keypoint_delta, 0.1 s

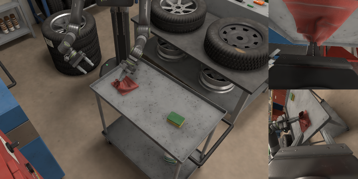R -345 1100 1154, 71 62 -34, -70 68 -22, 70. L -125 1138 1081, -54 70 -47, 66 0 -75, 2. Camera 2001, -2 76 66, 100 3 0

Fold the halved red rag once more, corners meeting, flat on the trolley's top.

R500500500 L500501498497499504502499497
